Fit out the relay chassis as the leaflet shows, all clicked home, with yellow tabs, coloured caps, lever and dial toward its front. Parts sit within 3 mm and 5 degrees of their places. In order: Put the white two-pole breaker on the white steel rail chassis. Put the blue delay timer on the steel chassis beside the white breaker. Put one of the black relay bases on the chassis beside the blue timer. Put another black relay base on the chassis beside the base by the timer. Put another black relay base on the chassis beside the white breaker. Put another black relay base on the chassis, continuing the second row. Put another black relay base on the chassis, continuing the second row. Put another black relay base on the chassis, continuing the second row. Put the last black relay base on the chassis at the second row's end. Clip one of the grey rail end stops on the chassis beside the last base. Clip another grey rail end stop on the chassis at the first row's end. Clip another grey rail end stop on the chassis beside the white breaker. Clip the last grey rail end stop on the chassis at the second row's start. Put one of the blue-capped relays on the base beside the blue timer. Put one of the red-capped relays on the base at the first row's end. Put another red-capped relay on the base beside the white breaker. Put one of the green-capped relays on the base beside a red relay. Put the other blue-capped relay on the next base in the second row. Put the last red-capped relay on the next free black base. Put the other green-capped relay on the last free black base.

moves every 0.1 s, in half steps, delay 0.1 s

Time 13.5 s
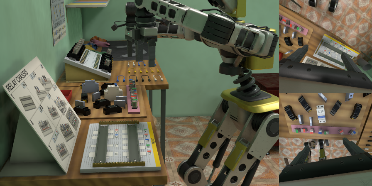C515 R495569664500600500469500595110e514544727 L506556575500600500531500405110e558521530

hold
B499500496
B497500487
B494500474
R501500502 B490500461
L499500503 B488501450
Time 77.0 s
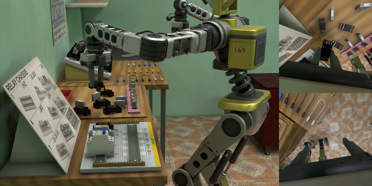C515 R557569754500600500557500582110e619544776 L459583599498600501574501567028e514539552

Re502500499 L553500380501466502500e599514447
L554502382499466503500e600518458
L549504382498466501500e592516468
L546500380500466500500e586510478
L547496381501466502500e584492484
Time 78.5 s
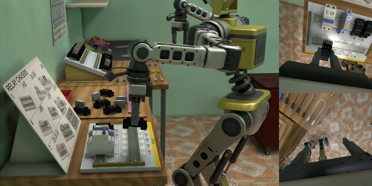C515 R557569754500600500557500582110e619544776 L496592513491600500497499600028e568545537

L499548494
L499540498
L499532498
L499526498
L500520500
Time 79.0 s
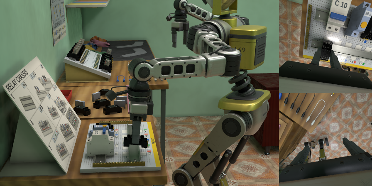C515 R557569754500600500557500582110e619544776 L496603511491600500496500600028e568548537

L500512500
L500506500
hold
hold
L500500500
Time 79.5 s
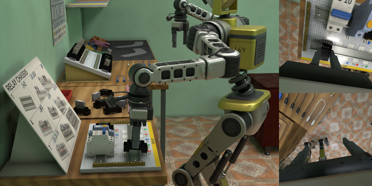C515 R557569754500600500557500582110e619544776 L496606511491600499496500600028e568549537

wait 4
L501504502502500499500
L499508503
L495506503
L492502502499500498500
L494504501501500493500e479506499
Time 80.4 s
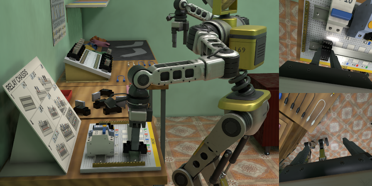C515 R557569754500600500557500582110e619544776 L495608512492600500496499600028e567549537

L497508499501500488500e472504499
L498510501499500489500e477498499
L500510500498500492500e486494498
L501510502
L503510501502500499500
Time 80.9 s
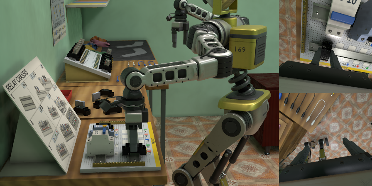C515 R557570754500600500557500582110e619543776 L494609511500600500496500600028e562549537

L501504502
L499496503
hold
hold
hold
L498496501503500501514
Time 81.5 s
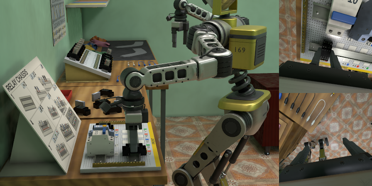C515 R557569754500600500557500582110e619544776 L495609511500600500496500600028e562549537

L498498501503500501508
L500498500500500500500
L500498500
L500490500
L501480502500502500500
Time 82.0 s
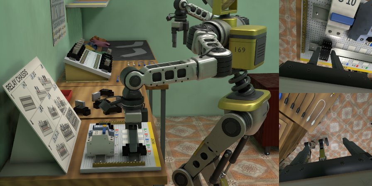C515 R557569754500600500557500582110e619544776 L494608511500600500496500600036e562548537

L500460509500506500500
L498444519500512500500e506486499
L492442538500526500500e502488499
L486452557500538500500e502486499
L480470580500552500500e497490499
